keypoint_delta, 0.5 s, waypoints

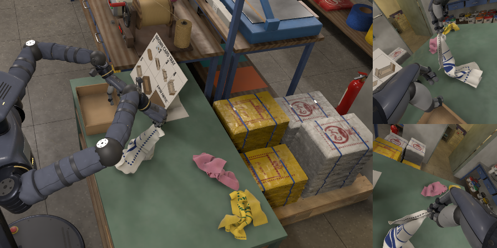R 4 1190 1143, 0 100 8, 100 0 0, 0, tips 16 43 124, 27 51 126, 6 44 123, -10 43 56, -22 42 51. L -185 1234 1294, -3 96 -28, -98 3 21, 36, tips 15 -23 124, 23 -74 125, 6 -74 125, -10 -40 66, -22 -39 59. Base. Camera 2270, 8 72 69, 99 -11 0

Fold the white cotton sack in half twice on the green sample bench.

R552502509499500500499500500t501520491i494487495m499494496r500500500l501499501 L561550514518473422529474457t500504501i500500501m500500501r500500501l501500500 B500500500
